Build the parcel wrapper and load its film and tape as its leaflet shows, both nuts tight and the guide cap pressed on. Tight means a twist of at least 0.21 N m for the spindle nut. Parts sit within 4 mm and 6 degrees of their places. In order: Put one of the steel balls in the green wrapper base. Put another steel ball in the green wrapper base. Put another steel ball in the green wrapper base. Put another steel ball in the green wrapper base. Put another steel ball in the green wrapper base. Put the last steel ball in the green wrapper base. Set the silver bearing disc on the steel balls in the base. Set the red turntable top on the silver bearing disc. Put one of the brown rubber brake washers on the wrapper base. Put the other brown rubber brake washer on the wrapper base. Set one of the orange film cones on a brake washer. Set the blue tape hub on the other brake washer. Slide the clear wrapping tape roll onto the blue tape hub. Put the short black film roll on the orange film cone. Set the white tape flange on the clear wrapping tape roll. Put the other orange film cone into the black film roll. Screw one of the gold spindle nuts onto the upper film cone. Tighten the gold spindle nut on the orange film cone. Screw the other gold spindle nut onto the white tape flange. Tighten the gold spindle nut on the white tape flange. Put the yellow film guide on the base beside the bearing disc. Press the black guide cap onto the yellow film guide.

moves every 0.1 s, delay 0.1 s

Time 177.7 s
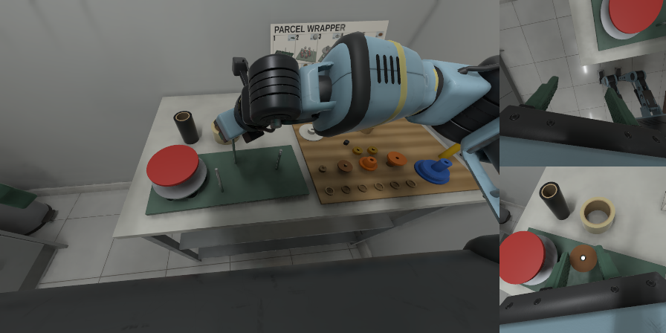C554 R491574329462578550580500559043e589535301 L418553275503599510595500469080e361532228 E495554

R500503500
R500503500
R499503500
R499503500
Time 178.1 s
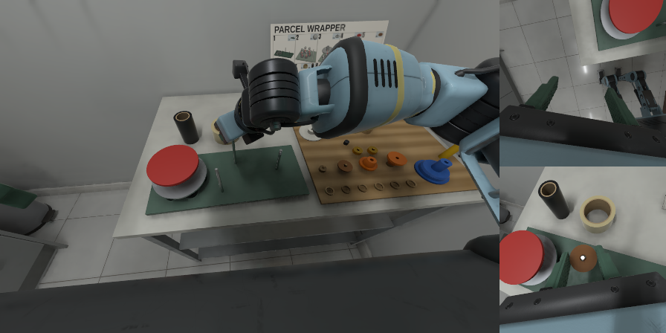C554 R491576329462578550580500559043e589536301 L418553275503599510595500469080e361532228 E495554

hold
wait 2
R501501500
R501503501
R500505501
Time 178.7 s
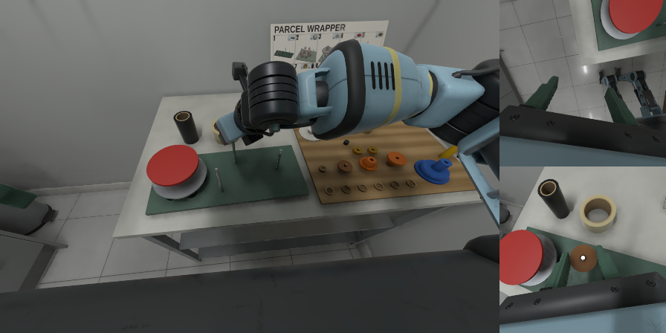C554 R491576329462578550580500559043e589536301 L418553275503599510595500469080e361532228 E495554

R500506500
R500507499
R500507500
R500506500
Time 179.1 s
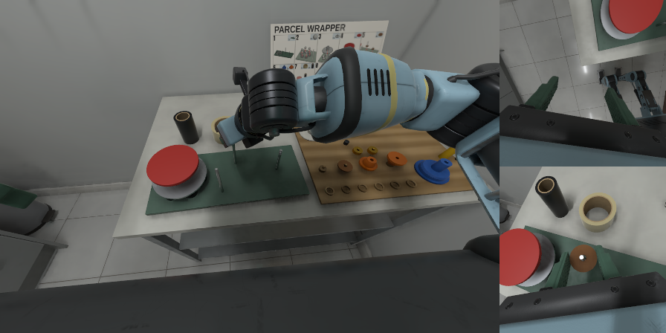C554 R491579330462578550580500559043e589538301 L418553275503599510595500469080e361532228 E495554

R500505500
R500505500
R500506500
R500506500
